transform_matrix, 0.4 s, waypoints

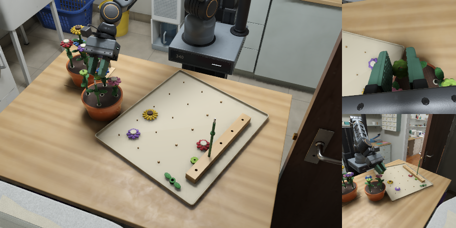R 664 -168 223, 78 7 -63, 8 -100 0, 24. Base. Camera 1383 331 898, -66 -23 -71, -34 94 2
matrix: 0.626 0.082 0.775 0.664 0.049 -0.997 0.066 -0.168 0.778 -0.004 -0.628 0.223; gripper: 0.024
base: 0.000 0.000 0.000

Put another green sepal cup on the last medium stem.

matrix: 0.627 0.056 0.777 0.668 0.032 -0.998 0.046 -0.182 0.778 -0.004 -0.628 0.218; gripper: 0.019
